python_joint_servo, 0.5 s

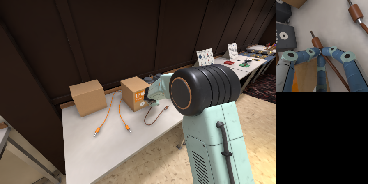R joints 10 19 103 112 -23 93, 581 -199 57, 50 -47 -72, -53 50 -69, 6, tips 0 -14 145, 10 3 146, -9 3 146. Torso joints 154. Base. Camera 63 174 564, 76 -34 -55, -41 -91 0
arm.servo_j([0.170, 0.327, 1.797, 1.958, -0.399, 1.626])
arm.gripper.move(0.006)
arm.move_thumb(0.000, -0.014, 0.145)
arm.move_index(0.010, 0.003, 0.146)
arm.move_middle(-0.009, 0.003, 0.146)
torso.move(0.154)
base.move(0.000, 0.000, 0.000)

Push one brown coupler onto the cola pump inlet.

arm.servo_j([0.171, 0.303, 1.783, 2.045, -0.417, 1.532])
arm.gripper.move(0.000)
arm.move_thumb(0.000, -0.013, 0.144)
arm.move_index(0.002, 0.001, 0.142)
arm.move_middle(-0.001, 0.000, 0.142)
